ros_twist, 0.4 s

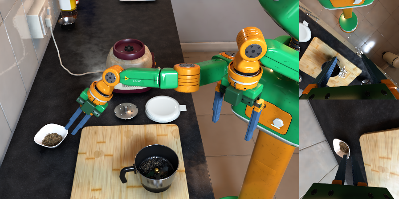R 520 -438 66, 53 -35 -78, -29 79 -55, 15. L 330 -16 223, 0 0 -100, 0 100 0, 80. Camera 864 207 775, -56 -52 -65, -68 74 0

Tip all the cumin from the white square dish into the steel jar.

right_twist: {linear: {x: 0.039, y: -0.023, z: -0.054}, angular: {x: 0.00, y: 0.00, z: 0.02}}
right_gripper: {position: 0.015}
left_twist: {linear: {x: 0.000, y: 0.000, z: 0.000}, angular: {x: 0.00, y: 0.00, z: 0.00}}
left_gripper: {position: 0.080}
